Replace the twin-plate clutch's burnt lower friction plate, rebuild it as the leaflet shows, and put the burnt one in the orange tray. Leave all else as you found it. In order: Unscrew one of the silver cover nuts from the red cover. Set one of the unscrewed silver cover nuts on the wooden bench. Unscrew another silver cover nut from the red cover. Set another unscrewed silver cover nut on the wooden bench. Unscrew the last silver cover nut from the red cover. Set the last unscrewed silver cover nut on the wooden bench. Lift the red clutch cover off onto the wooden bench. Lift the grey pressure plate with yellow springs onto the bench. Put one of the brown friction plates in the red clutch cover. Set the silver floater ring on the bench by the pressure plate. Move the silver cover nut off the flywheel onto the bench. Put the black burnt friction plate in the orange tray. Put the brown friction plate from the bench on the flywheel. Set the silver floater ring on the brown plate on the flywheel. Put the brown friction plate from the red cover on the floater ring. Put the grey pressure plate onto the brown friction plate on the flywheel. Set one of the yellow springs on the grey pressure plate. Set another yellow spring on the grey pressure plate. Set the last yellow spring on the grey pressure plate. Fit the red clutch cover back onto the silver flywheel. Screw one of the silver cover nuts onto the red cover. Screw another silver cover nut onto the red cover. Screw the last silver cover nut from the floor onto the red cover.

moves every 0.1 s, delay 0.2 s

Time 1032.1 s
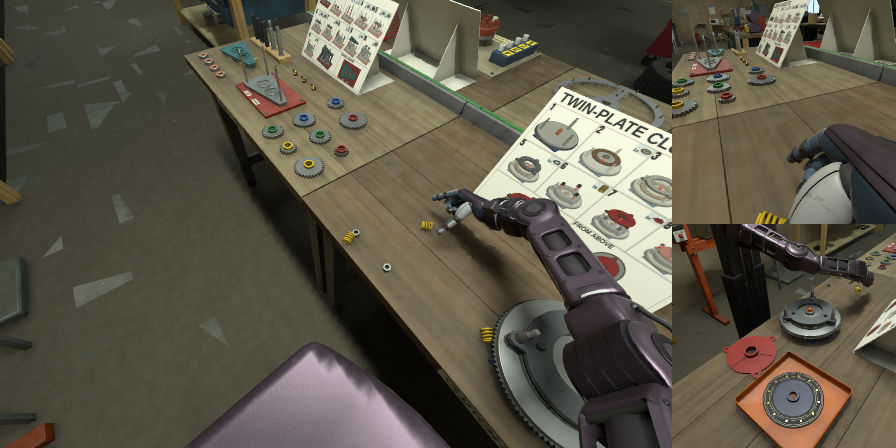C554 R557627349432573507512501599057t513492603i513586605m506536563r492534556l482533550e572578259 E550555

R498507499t500514500i500492499
R498510499t500507500i500491499
R498512499t500506500i500493500
R498513500t500504500
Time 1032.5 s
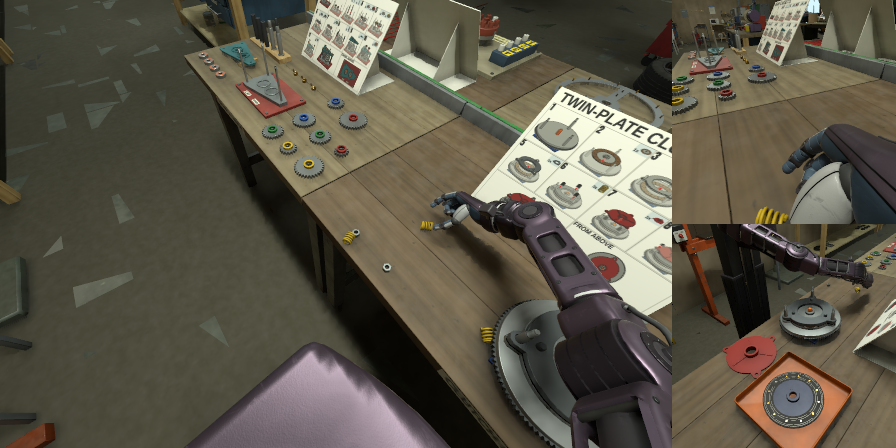C554 R557630348432573507512501599032t513510604i512572605m506536563r492534556l482533550e570580260 E550555

R497512500i500495500
R498511500t500499500i500499500
R498511500t500504500i500494500m500500499r500500499l500500499
R498510500t500502500i500498500r499500500l500501500
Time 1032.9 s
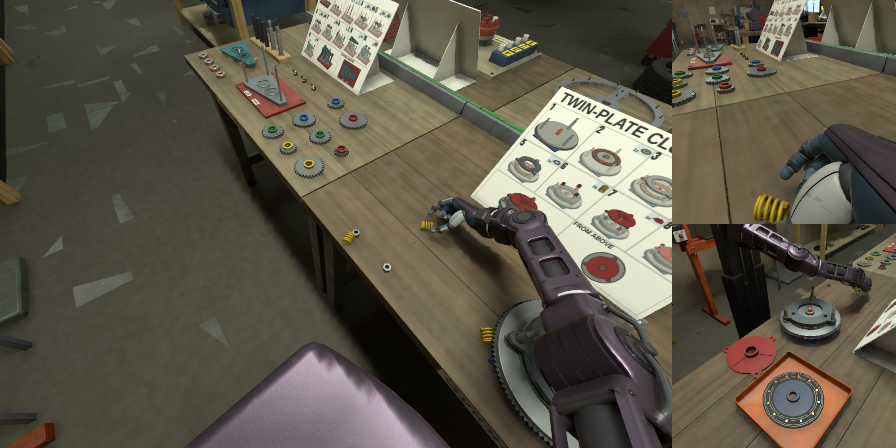C554 R556635348432573507512501599025t512513604i512565605m506536563r492534556l482533550e565582262 E550555

R498509500t501505500i501495500r500500499l500500499
R498506499t500499500i500501500r500500501l500500501
R498504499t500499500m500500501
R499502499
